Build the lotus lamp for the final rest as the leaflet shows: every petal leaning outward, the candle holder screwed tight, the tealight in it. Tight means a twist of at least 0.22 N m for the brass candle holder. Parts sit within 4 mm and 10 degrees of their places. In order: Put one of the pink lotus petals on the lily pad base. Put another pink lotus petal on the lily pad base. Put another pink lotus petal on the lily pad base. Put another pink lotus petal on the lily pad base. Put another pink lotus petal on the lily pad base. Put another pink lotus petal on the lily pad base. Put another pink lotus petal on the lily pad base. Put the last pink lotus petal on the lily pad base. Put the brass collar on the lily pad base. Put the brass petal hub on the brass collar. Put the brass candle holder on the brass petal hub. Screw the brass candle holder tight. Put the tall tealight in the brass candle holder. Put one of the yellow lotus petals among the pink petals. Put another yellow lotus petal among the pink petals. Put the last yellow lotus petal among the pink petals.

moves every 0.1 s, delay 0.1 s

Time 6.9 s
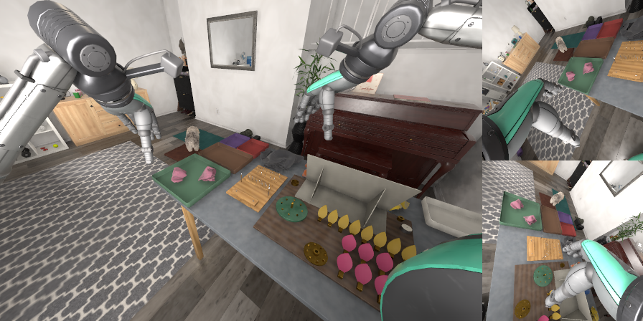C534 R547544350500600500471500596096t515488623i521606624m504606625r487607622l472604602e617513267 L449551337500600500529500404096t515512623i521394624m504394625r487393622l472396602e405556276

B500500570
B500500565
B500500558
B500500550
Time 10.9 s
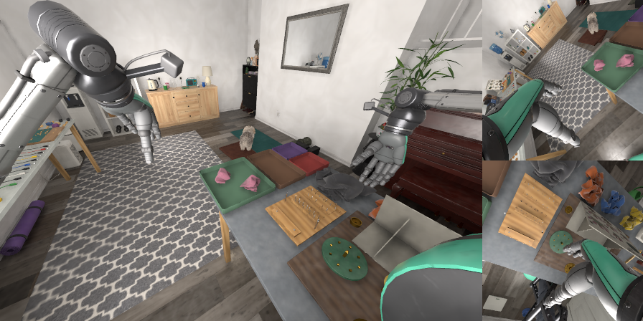C534 R603585347426563475566575494096t515488623i521606624m504606625r487607622l472604602e616518276 L449551337500600500529500404096t515512623i521394624m504394625r487393622l472396602e403556273

R579525462469557491500e499505505
R575514459472554489500e500504504
R569506458475550488500e500506503
R561497459478544487500e500504503
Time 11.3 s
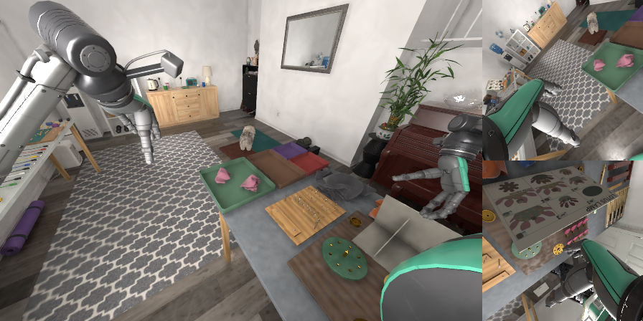C534 R635593331429570510536549421096t515488623i521606624m504606625r487607622l472604602e616521278 L448551337500600500529500404096t515512623i521394624m504394625r487393622l472396602e403556273

R552492462481538487500e500504503
R542487468484531488500e500503502
R532487475488525489500e500502502
R522489482491518492500e500501501
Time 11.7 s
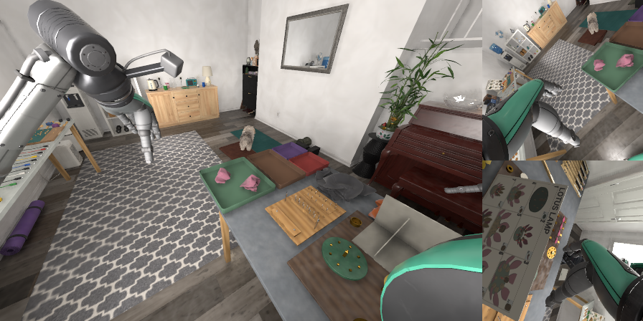C534 R654589319448583522501526403096t515488623i521606624m504606625r487607622l472604602e616522279 L448551337500600500529500404096t515512623i521394624m504394625r487393622l472396602e403556273

R513493488494511495500e500502501
R507495494497505497500
hold
hold
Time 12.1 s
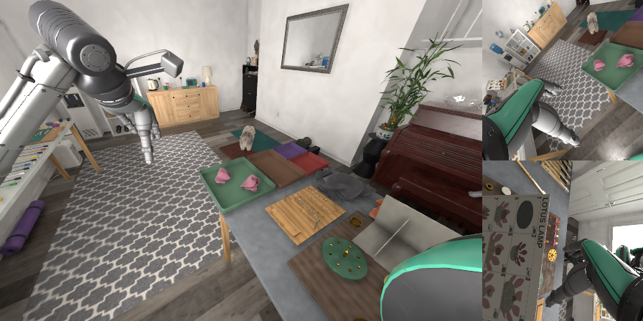C534 R660587314458588523488519403096t515488623i521606624m504606625r487607622l472604602e616523279 L449551337500600500529500404096t515512623i521394624m504394625r487393622l472396602e403556273

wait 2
Rm500499500
Ri498500500m500485500r500492501l500499501
Ri496500500m500453485r500462496l502480507
Ri495500500m501445465r502437471l505448498
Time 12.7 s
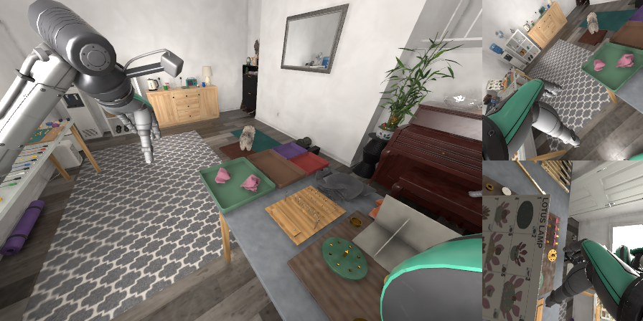C534 R659587315458588522488519403092t515488623i519606624m504584623r487592623l472599605e616523279 L449550337500600500529500404096t515512623i521394624m504394625r487393622l472396602e403556273

Rm502460454r502448450l507438471
Ri498500500m502484465r502475452l505460452
Rr501496474l502488464
Rl500501483
